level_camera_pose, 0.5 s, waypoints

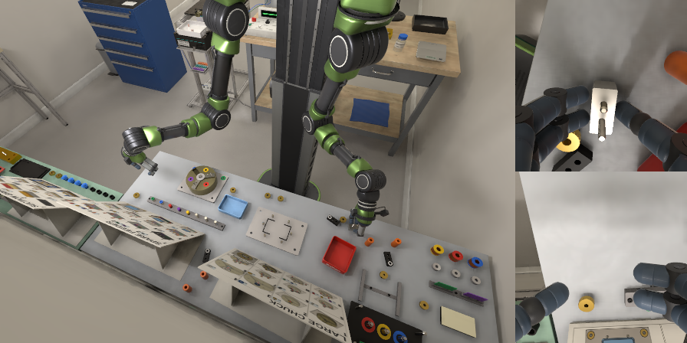R -533 859 630, 0 100 1, 94 0 -35, 50, tips 0 -34 131, 12 33 132, -12 33 132. L 348 936 387, 1 100 0, -8 0 -100, 21, tips 0 20 146, 12 -19 147, -12 -17 147. Base. Camera 1808, -4 81 58, 100 4 0
R367715408500600501594500465050t500500500i500500500m500500500 L587734347501600500492500400021t500500500i500500500m500500500 B500500500

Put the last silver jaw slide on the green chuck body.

Rm500501500 L587734347501600500492500400001t500488496i500509497m500509498
